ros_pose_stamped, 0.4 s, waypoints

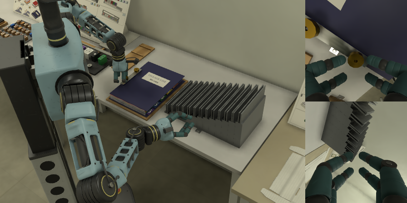R 443 -181 170, 96 23 -14, -5 65 76, 9, tips 19 -13 131, 19 13 131, -19 13 131, -19 -13 131. L 280 296 49, 0 0 -100, -31 -95 0, 32, tips 19 24 109, 19 -24 109, -19 -24 109, -19 24 109. Base. Camera 105 -1153 1211, 16 72 -67, 96 -27 -7
right_pose: {position: {x: 0.4426, y: -0.1808, z: 0.1700}, orientation: {x: 0.237, y: 0.716, z: 0.347, w: 0.557}}
right_gripper: {position: 0.0092}
right_thumb: {thumb_x: 0.0185, thumb_y: -0.0126, thumb_z: 0.1309}
right_index: {index_x: 0.0186, index_y: 0.0128, index_z: 0.1308}
right_middle: {middle_x: -0.0186, middle_y: 0.0130, middle_z: 0.1308}
right_ring: {ring_x: -0.0186, ring_y: -0.0129, ring_z: 0.1311}
left_pose: {position: {x: 0.2801, y: 0.2958, z: 0.0492}, orientation: {x: 0.988, y: -0.156, z: 0.000, w: 0.002}}
left_gripper: {position: 0.0316}
left_thumb: {thumb_x: 0.0186, thumb_y: 0.0238, thumb_z: 0.1091}
left_index: {index_x: 0.0186, index_y: -0.0240, index_z: 0.1087}
left_middle: {middle_x: -0.0186, middle_y: -0.0240, middle_z: 0.1088}
left_ring: {ring_x: -0.0186, ring_y: 0.0238, ring_z: 0.1089}
base: {forward: 0.0000, left: 0.0000, turn_left: 0.000}

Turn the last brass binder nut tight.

right_pose: {position: {x: 0.4424, y: -0.1806, z: 0.1701}, orientation: {x: 0.238, y: 0.716, z: 0.347, w: 0.557}}
right_gripper: {position: 0.0083}
right_thumb: {thumb_x: 0.0185, thumb_y: -0.0121, thumb_z: 0.1305}
right_index: {index_x: 0.0186, index_y: 0.0122, index_z: 0.1308}
right_middle: {middle_x: -0.0186, middle_y: 0.0131, middle_z: 0.1308}
right_ring: {ring_x: -0.0186, ring_y: -0.0123, ring_z: 0.1307}
left_pose: {position: {x: 0.2805, y: 0.2822, z: 0.0488}, orientation: {x: 0.979, y: 0.206, z: -0.003, w: 0.001}}
left_gripper: {position: 0.0314}
left_thumb: {thumb_x: 0.0186, thumb_y: 0.0238, thumb_z: 0.1092}
left_index: {index_x: 0.0186, index_y: -0.0237, index_z: 0.1086}
left_middle: {middle_x: -0.0186, middle_y: -0.0236, middle_z: 0.1087}
left_ring: {ring_x: -0.0186, ring_y: 0.0235, ring_z: 0.1088}
base: {forward: 0.0001, left: 0.0001, turn_left: 0.000}
